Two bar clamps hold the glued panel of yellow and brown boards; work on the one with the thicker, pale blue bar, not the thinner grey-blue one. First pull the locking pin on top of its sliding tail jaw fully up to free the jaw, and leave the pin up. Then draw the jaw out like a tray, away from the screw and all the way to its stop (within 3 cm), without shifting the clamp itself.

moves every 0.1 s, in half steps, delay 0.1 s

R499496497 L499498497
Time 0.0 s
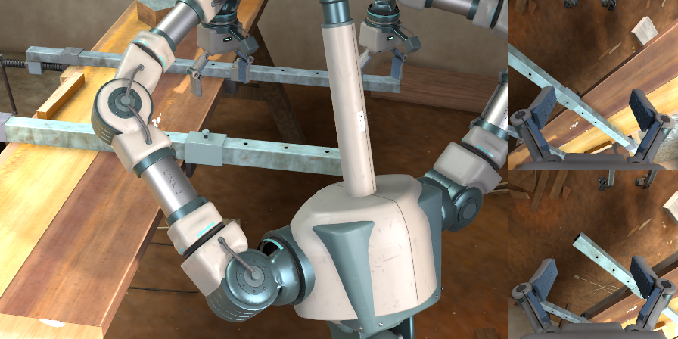C533 R562697641500600500417500444096e636662615 L483688616500600500417500444096e445670556

B500500504
B502501514
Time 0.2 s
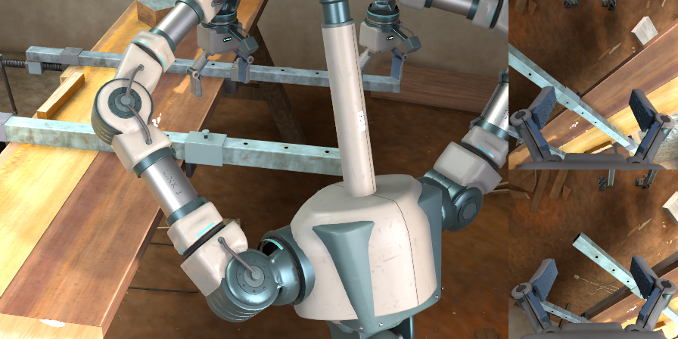C533 R562697641500600500417500444096e636662615 L483688616500600500417500444096e445670556

B504502528
L495498496 B505503541
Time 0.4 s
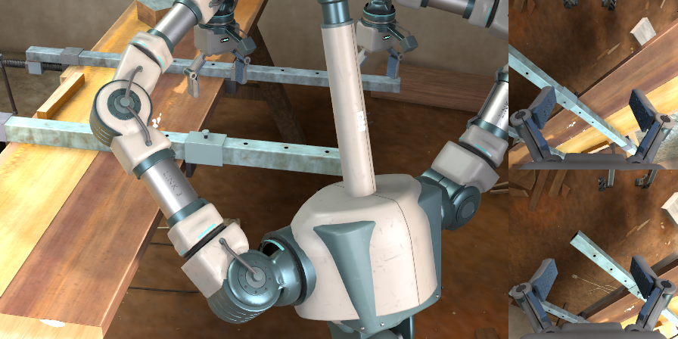C533 R559697641500600500419500441096e634662617 L481687614500600500419499441096e444670554

B506504552
B507504561
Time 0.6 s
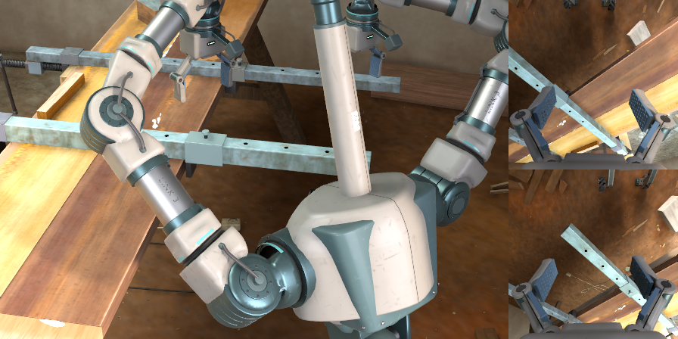C533 R549697642500600500423500436096e627662622 L473688609500600500423500436096e441670548

B508505568
R502498496 B509505572
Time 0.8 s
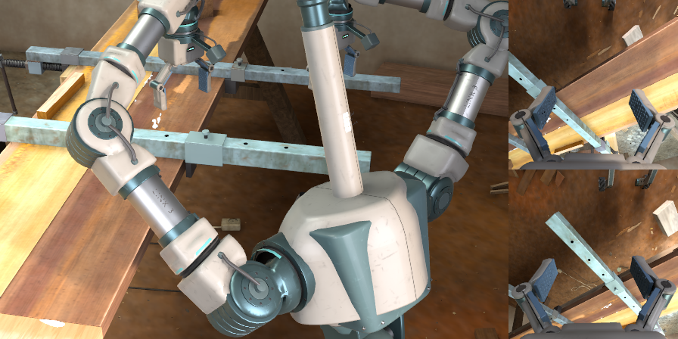C533 R536697641500600500430500429096e616662629 L463688601500600500430500429096e438670538

B509505573
B508505571
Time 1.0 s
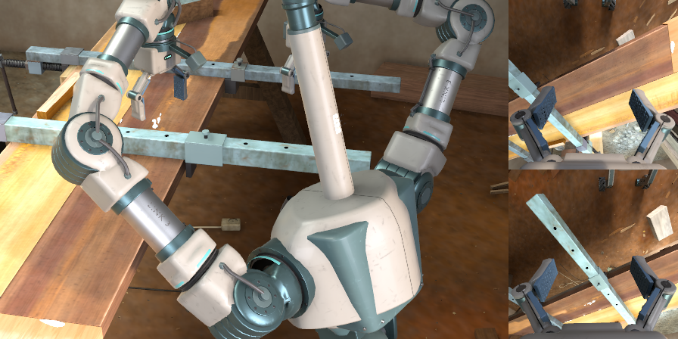C533 R521697640500600500438500421096e602662636 L454688592500600500438500421096e436670526

B508504566
B507504559
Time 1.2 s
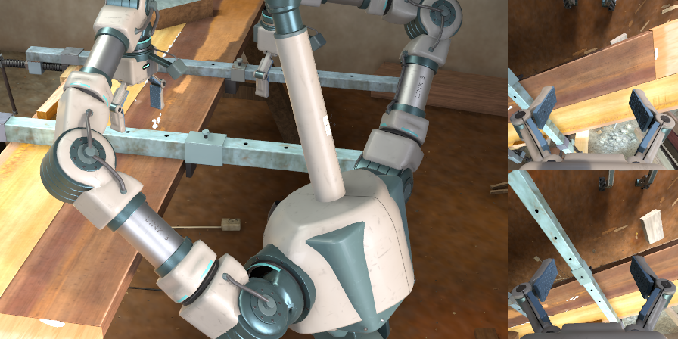C533 R508697636500600500447500415096e588662642 L445688581500600500447500415096e435670514

B506503548
B504502536
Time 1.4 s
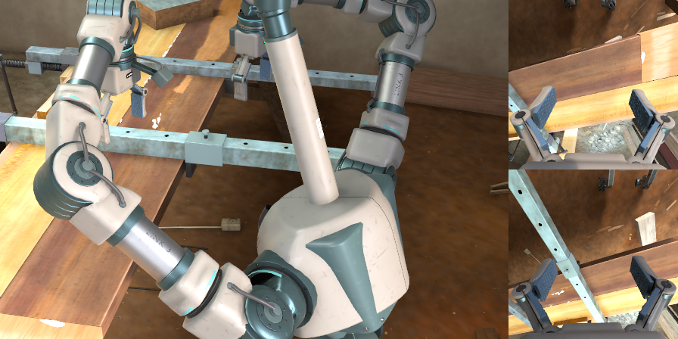C533 R497697633500600500455500411096e576662645 L440688573500600500455500411096e435670504

B503501524
hold
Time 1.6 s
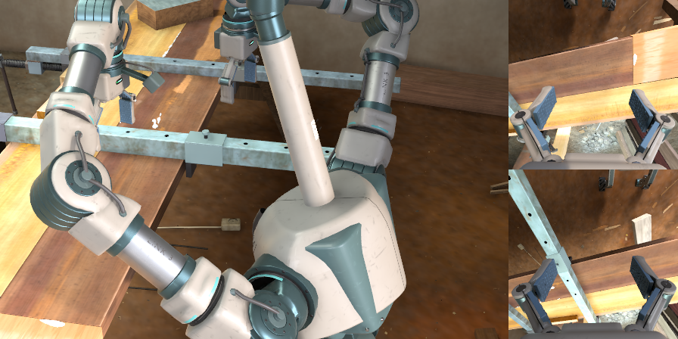C533 R491697630500600500459500409096e568662647 L437688567500600500459500409096e436670498

hold
hold
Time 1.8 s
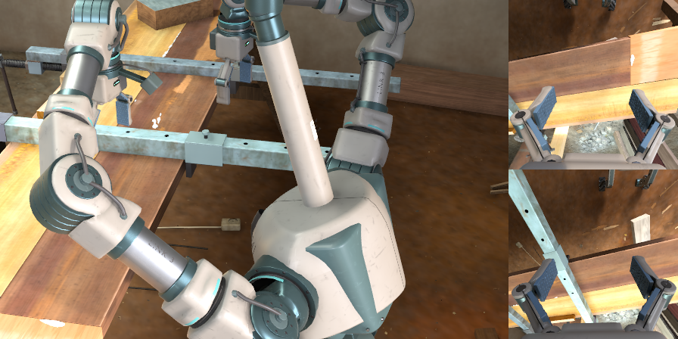C533 R490697630500600500460500408096e566662648 L436688566500600500460500408096e436670496

hold
hold
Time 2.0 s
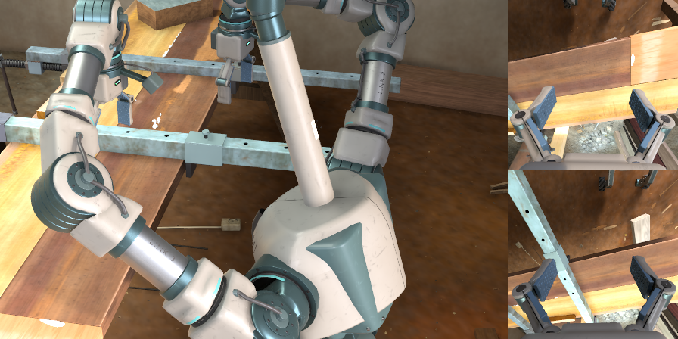C533 R490697630500600500460500408096e566662648 L437688567500600500460500408096e436670496

hold
R499500502
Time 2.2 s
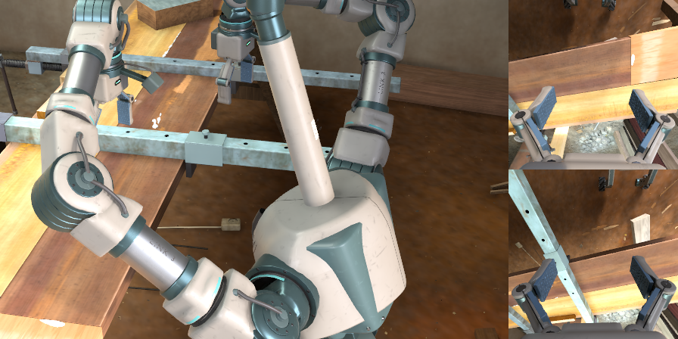C533 R490697630500600500460500408096e566662648 L437688567500600500460500408096e436670496

R496504509500498500495
R494512519
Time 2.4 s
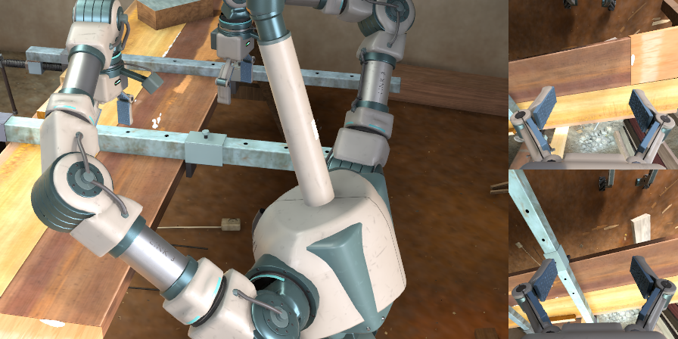C533 R490697631500600500460500408096e566662648 L437688567500600500460500408096e436670496

R489518528500496500490
R487524538502494501500
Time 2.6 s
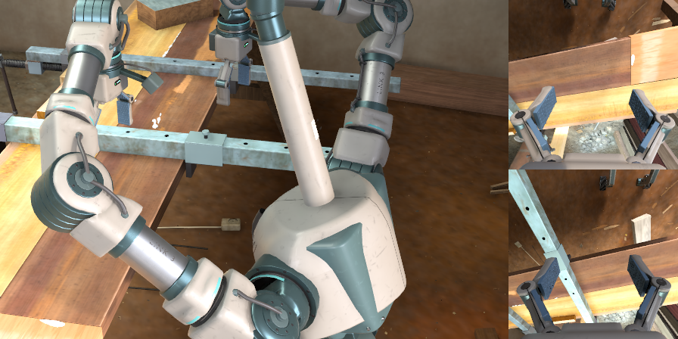C533 R489699634500600499461500408089e565663649 L436688567500600500460500408096e436670496

R484530545502494501493
R480534553500494500500
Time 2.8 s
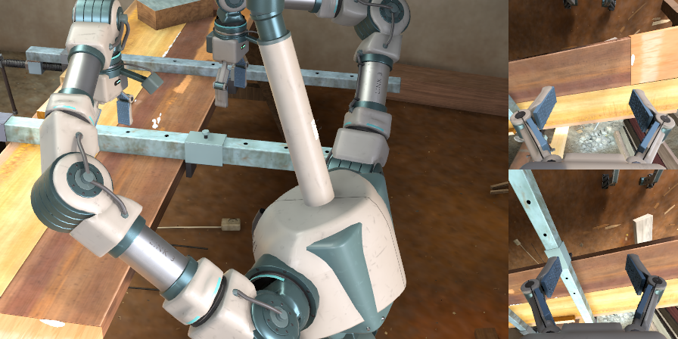C533 R487703639500600500463500407084e565665651 L436688567500600500460500408096e436670496

R478536558500492500493
R479538561502492501500
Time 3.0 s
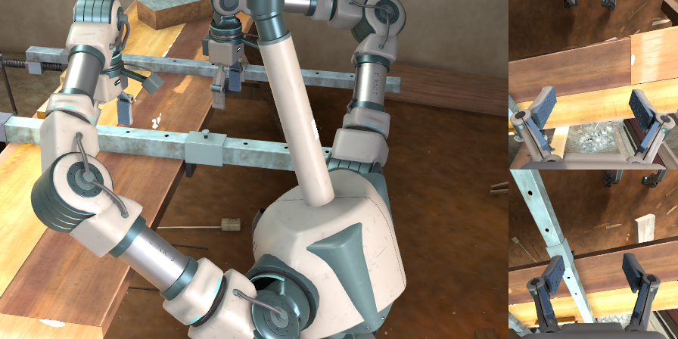C533 R485707645500600499466499406076e563668654 L437688567500600500460500408096e436670496

R478540563502492501493
R477540564502492501500
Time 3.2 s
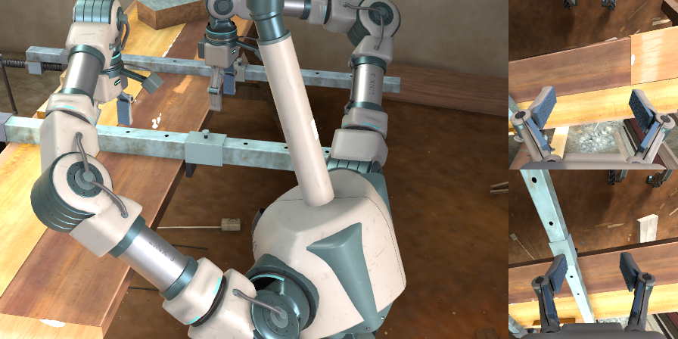C533 R482712652501600499469500405070e561670657 L436688567500600500460500408096e436670496

R477542564502492501493
R478540563502492501500
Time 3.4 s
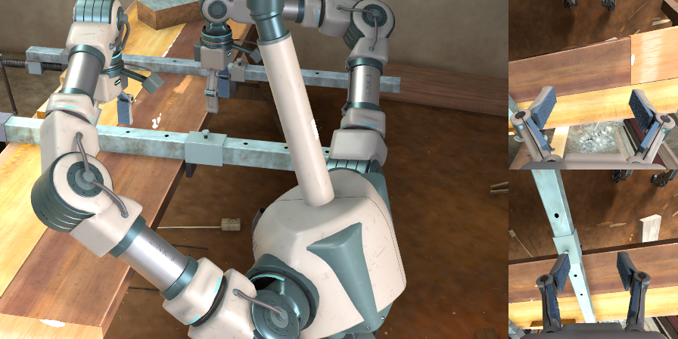C533 R479717660501600499472500404063e559673659 L437688567500600500460500408096e436670496

R478536558502492501495
R480534553502492501500
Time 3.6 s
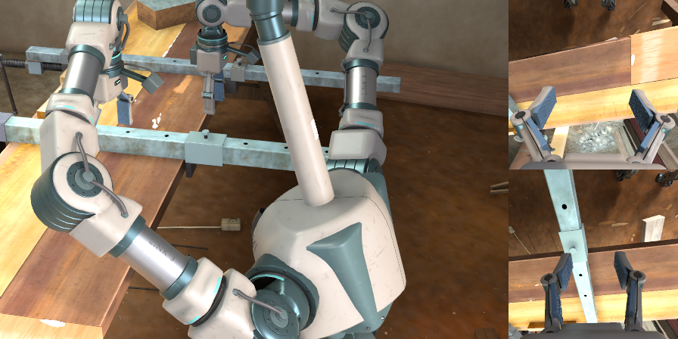C533 R477721667501600499475500403056e557676662 L436688567500600500460500408096e436670496

R483530547502494501497
R484524539502496501500
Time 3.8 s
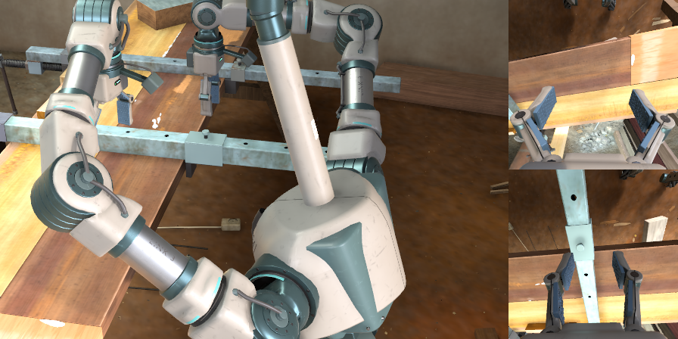C533 R475726673501600499478499403051e555677663 L436688567500600500460500408096e436670496

R486520531502496501500
R490514522501496503500
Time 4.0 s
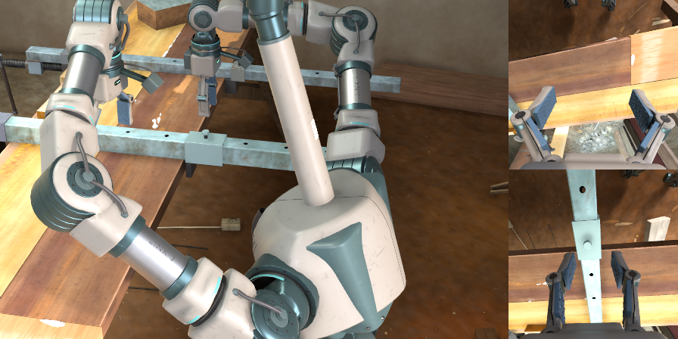C533 R473728677501600499479500402050e552679664 L436688567500600500460500408096e436670496

R494506513
R498500504
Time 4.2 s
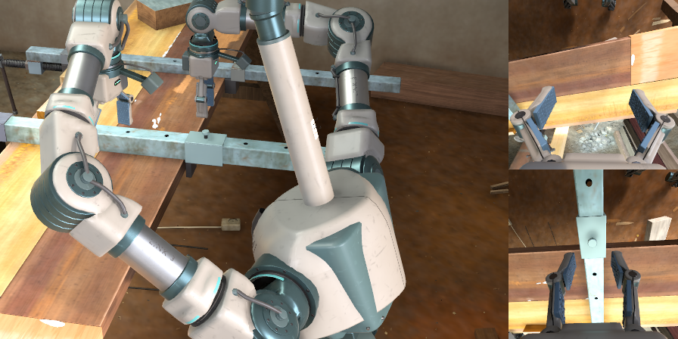C533 R472730680500600499480499402050e551680665 L436688567500600500460500408096e436670496

R501498498
hold
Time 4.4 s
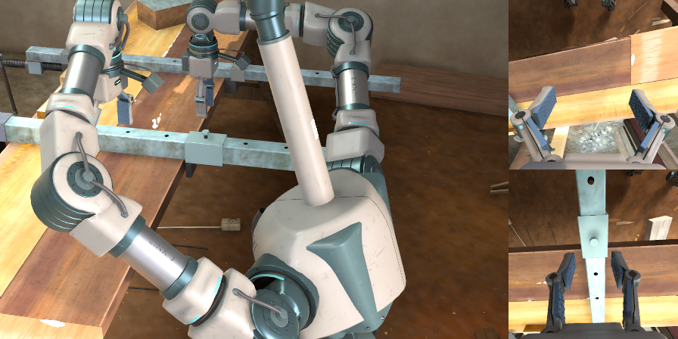C533 R472731680500600499480499402050e551680665 L437688567500600500460500408096e436670496

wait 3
R502494496
R502492495
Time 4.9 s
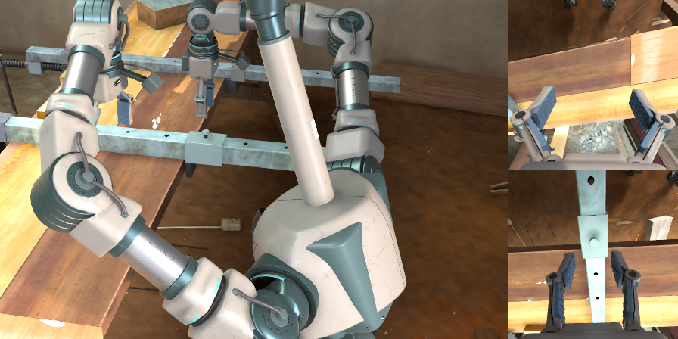C533 R472731680500600500480500402050e551680665 L436688567500600500460500408096e436670496

hold
R502494496
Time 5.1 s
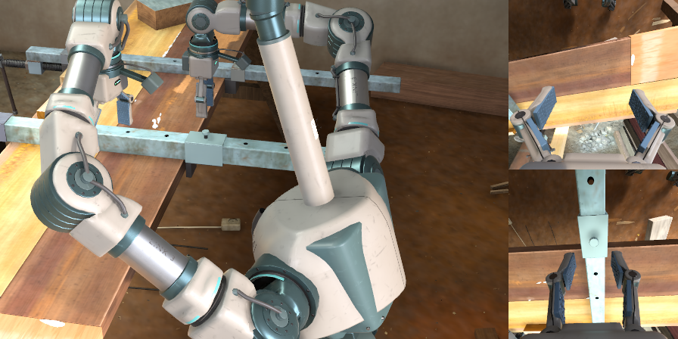C533 R472730680500600500480500402050e551680665 L436688567500600500460500408096e436670496

hold
hold
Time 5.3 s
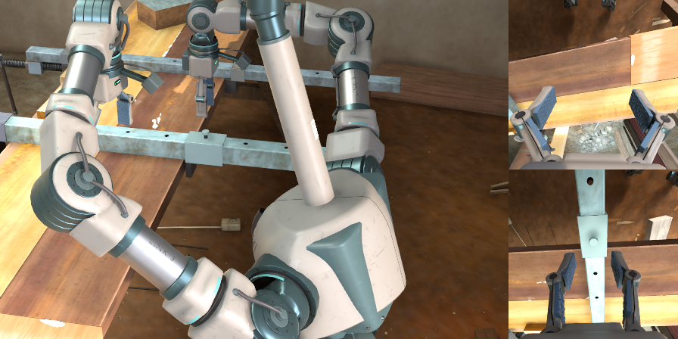C533 R472730680500600500480500402050e551680665 L436688567500600500460500408096e436670496

R502504496500500500497
R500510496500500500493
R501520498
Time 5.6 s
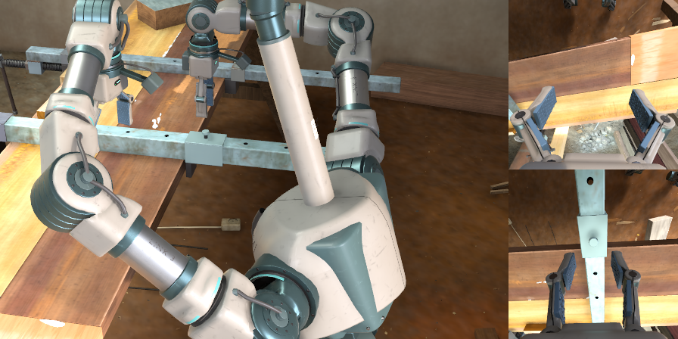C533 R472731680500600500480500402049e551680665 L436688567500600500460500408096e436670496

R501528498502500501496
R503534497
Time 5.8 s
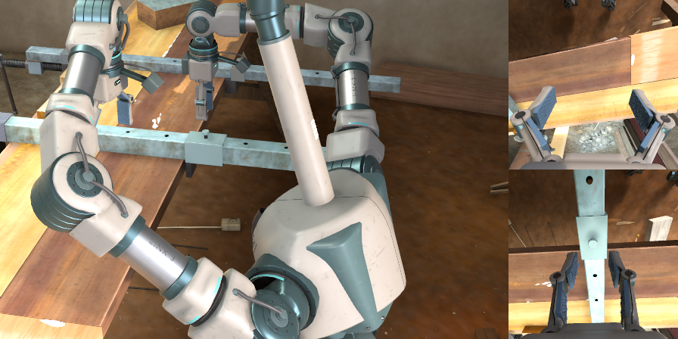C533 R471733680500600500480500402043e551681666 L436688567500600500460500408096e436670496

R502536496500498500496
R501534498
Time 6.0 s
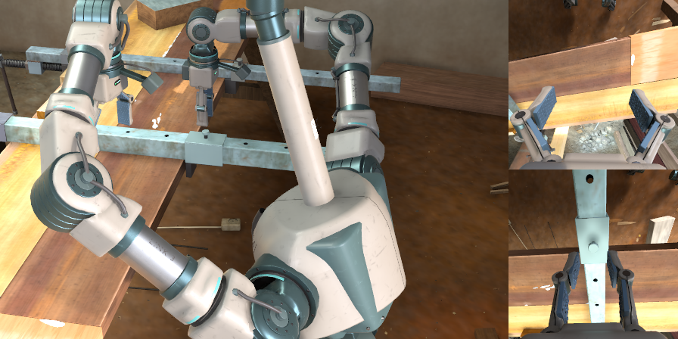C533 R472737680500600500480500402038e552682666 L436688567500600500460500408096e436670496

R501532498
R502522496
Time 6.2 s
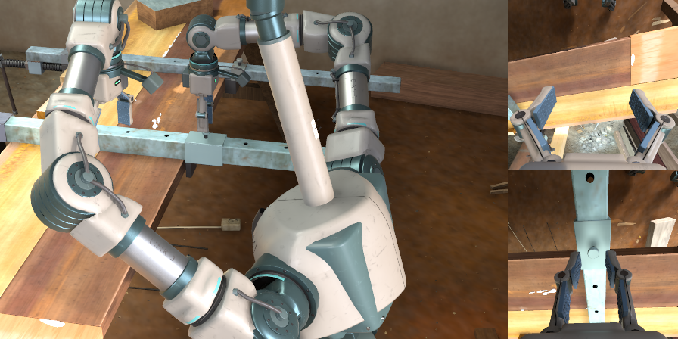C533 R471742680500600500481500402034e551684667 L437688567500600500460500408096e436670496

R502512496
R503504497
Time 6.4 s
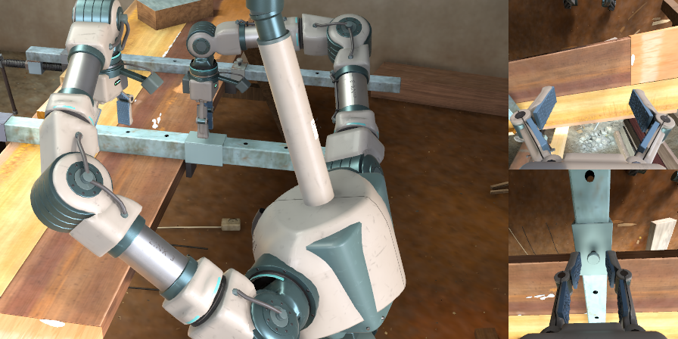C533 R471745680500600500481500402034e551685668 L436688567500600500460500408096e436670496

hold
hold
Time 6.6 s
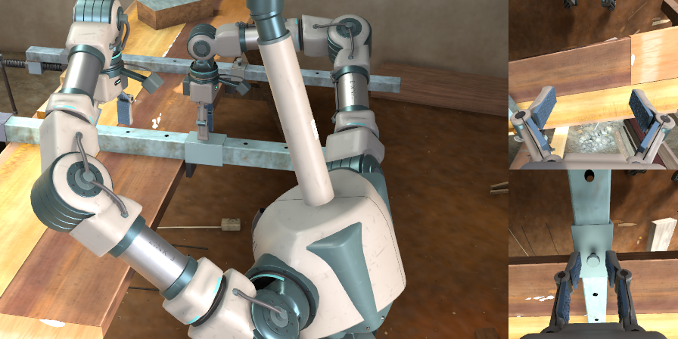C533 R472746680500600500481500402034e551685668 L437688567500600500460500408096e436670496

R501496498500500500479
hold
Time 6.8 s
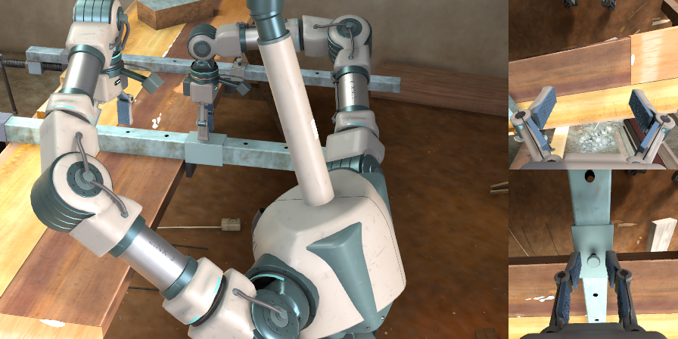C533 R472746680500600500481500402034e551685668 L437688567500600500460500408096e436670496

hold
hold
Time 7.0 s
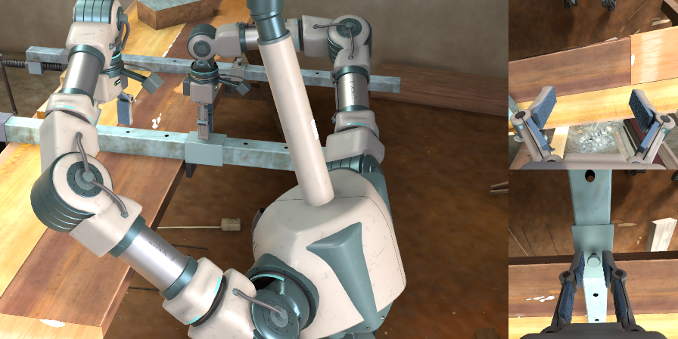C533 R472746680500600500481500402017e551685668 L436688567500600500460500408096e436670496

hold
hold
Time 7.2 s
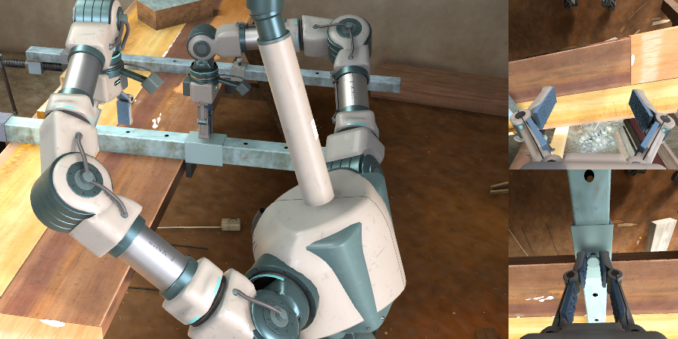C533 R472746680500600500481500402017e551685668 L436688567500600500460500408096e436670496

R501494498
R501492498
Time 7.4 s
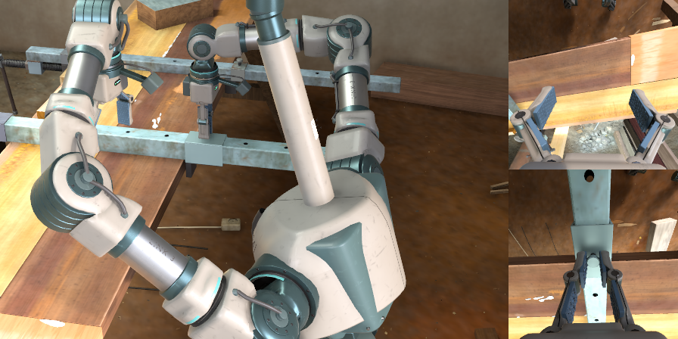C533 R472746680500600500481500402017e551685668 L436688567500600500460500408096e436670496

R501488498
R501484498
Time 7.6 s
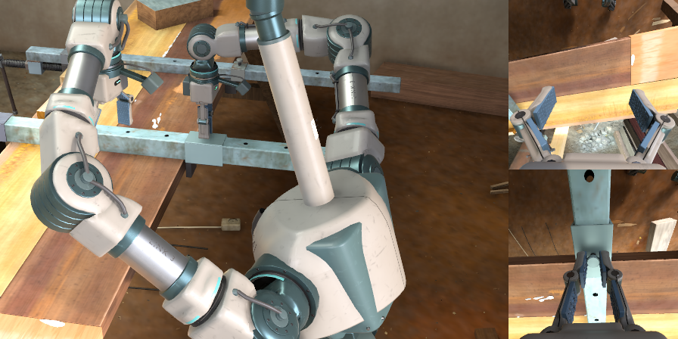C533 R472746680500600500481500402017e551685668 L436688567500600500460500408096e436670496

R501484498
R501486498
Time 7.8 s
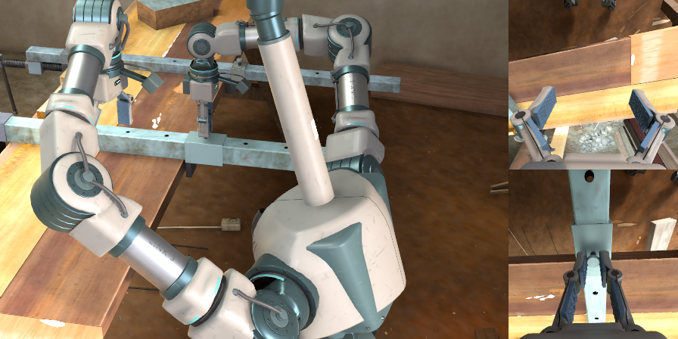C533 R472744680500600500481500402017e551685668 L436688567500600500460500408096e436670496

R501488498
R501490498
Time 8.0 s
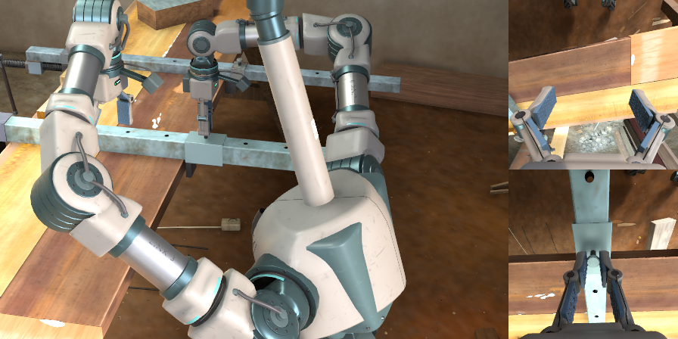C533 R472743680500600500481500402017e551684668 L436688567500600500460500408096e436670496

hold
hold
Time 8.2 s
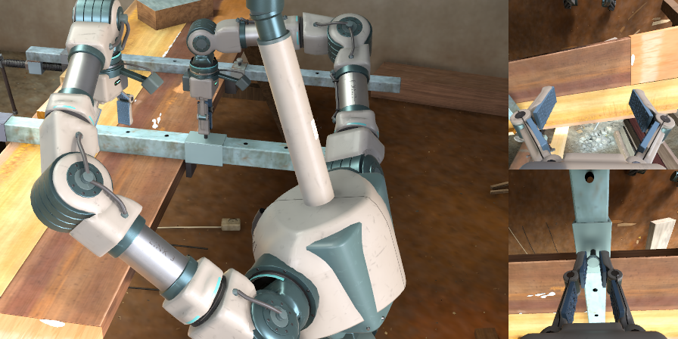C533 R472743680500600500481500402017e551684667 L437688567500600500460500408096e436670496

hold
R501492498
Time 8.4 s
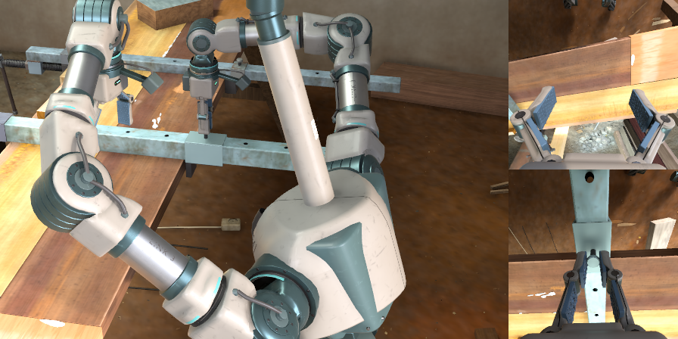C533 R472743680500600500481500402017e551684667 L437688567500600500460500408096e436670496

R501488498
R501486498
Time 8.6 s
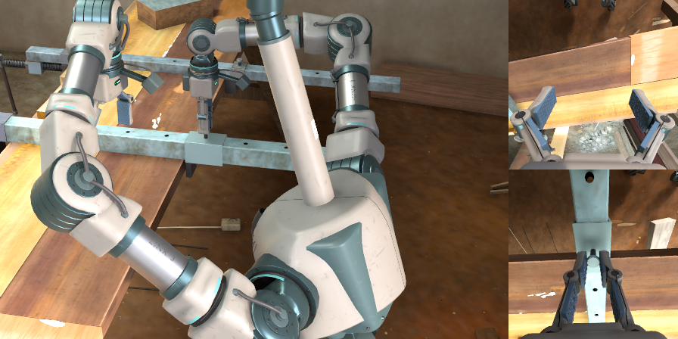C533 R472742680500600500481500402017e551684667 L437688567500600500460500408096e436670496

R501488498
hold
